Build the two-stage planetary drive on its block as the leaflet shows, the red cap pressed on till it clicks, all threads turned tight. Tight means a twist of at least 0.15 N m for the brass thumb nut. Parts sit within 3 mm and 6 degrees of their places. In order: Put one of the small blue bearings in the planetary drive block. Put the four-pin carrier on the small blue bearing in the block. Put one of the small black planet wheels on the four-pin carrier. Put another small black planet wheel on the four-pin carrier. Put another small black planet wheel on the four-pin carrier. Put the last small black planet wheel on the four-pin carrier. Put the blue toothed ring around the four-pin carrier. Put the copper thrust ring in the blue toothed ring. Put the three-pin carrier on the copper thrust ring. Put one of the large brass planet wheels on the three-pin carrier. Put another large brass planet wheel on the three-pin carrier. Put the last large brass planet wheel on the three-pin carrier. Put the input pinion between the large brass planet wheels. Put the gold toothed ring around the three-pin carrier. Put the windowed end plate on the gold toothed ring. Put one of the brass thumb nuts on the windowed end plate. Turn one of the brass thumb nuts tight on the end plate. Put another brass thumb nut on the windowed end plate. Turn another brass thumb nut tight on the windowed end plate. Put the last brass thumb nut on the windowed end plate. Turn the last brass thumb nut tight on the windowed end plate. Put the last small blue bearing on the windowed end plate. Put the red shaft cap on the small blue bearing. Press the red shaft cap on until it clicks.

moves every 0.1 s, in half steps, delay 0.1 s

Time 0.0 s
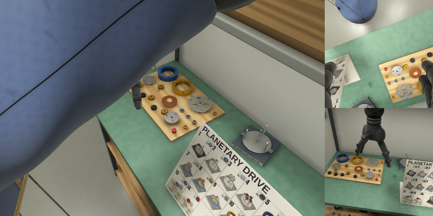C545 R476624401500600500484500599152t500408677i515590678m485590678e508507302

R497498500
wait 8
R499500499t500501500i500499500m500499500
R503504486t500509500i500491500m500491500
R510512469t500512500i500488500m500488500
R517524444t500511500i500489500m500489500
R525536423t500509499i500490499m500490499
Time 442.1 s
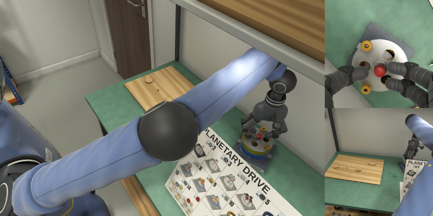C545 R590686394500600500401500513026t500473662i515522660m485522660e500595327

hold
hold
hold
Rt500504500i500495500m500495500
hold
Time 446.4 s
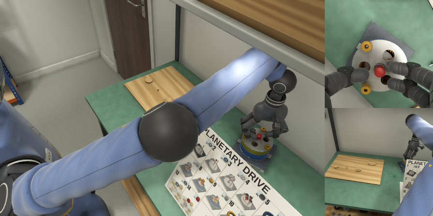C545 R590683394500600500401500513039t500468660i515530661m485530661e499593328

R487446515m500508504
R474454538
R462472562e490488541
R455482574e481480549
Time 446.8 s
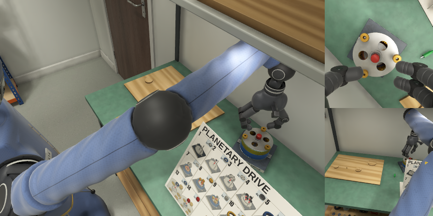C545 R585675402500600500401500513053t500462662i515538665m485538665e496589334

R451484577e477476549
R450482577e482484545
R451484577e492494541
R452486575e494498542
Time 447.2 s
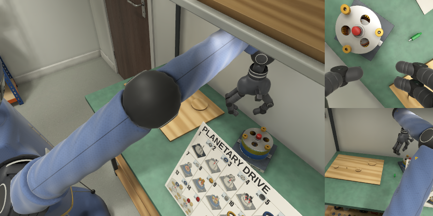C545 R576672418500600500401500513053t500462662i515538665m485538665e491584343

R455486574
R461486559
R473490542
R485494521
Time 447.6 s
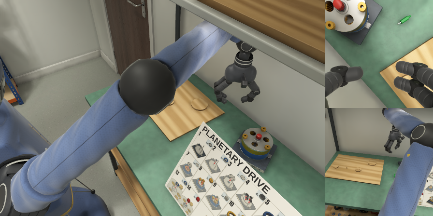C545 R568670430500600500401500513054t500462662i515538665m485538665e489583350

hold
R496496501
hold
hold
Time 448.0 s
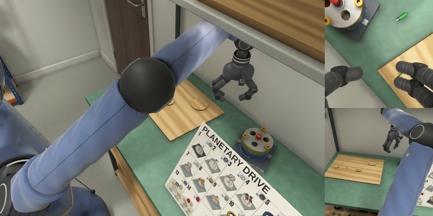C545 R567669431500600500401500513054t500462662i515538665m485538665e489583350

hold
hold
hold
hold
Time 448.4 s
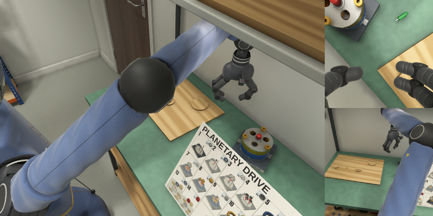C545 R567669431500600500401500513054t500462662i515538665m485538665e489583350

hold
hold
hold
hold
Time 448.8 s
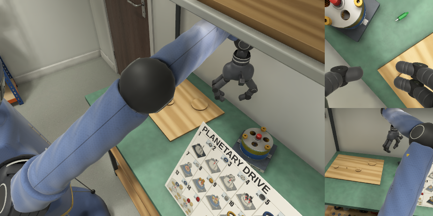C545 R567669431500600500401500513054t500462662i515538665m485538665e489583350

done
